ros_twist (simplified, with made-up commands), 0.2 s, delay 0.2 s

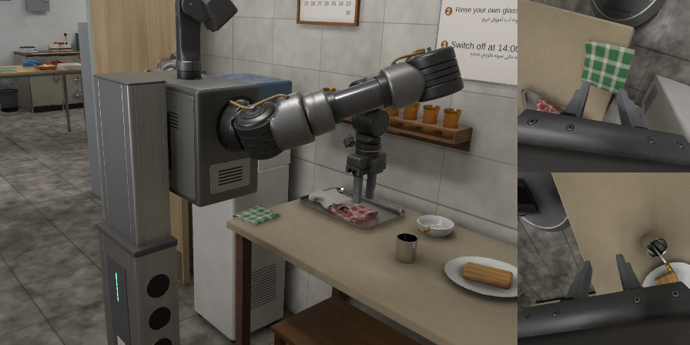R 414 -284 212, 0 0 -100, 100 -1 0, 40. L 423 215 125, 1 -35 -94, -2 94 -35, 44. Base. Camera -635 -1086 689, 61 73 -31, 77 -64 2

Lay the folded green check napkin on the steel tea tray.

right_twist: {linear: {x: 0.000, y: 0.000, z: 0.000}, angular: {x: 0.00, y: 0.00, z: 0.00}}
right_gripper: {position: 0.040}
left_twist: {linear: {x: 0.000, y: 0.085, z: -0.064}, angular: {x: -0.71, y: -0.01, z: -0.04}}
left_gripper: {position: 0.047}
cmd_vel: {linear: {x: 0.000, y: 0.000}, angular: {z: 0.00}}
